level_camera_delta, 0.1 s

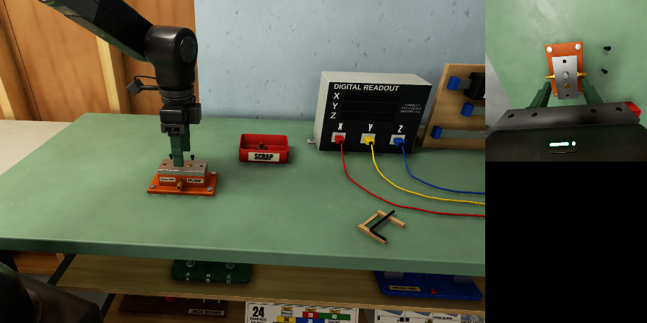R -128 332 622, 0 100 0, 6 0 100, 60. Camera 415, 1 49 87, 100 -2 0

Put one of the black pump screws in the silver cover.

R496496507500499500460
